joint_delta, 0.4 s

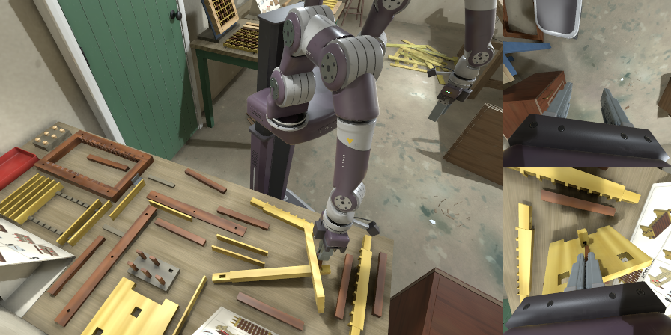R joints 21 13 64 83 -38 12 147, 385 -346 153, 12 -18 -98, 73 -65 21, 7. L joints 28 6 34 111 0 29 -28, 334 332 274, 0 0 -100, 1 100 0, 54. Torso joints 836. Base. Camera 471 -698 845, -49 44 -75, 65 76 2

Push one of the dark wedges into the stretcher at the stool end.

R501512507486498492502494 B500500500
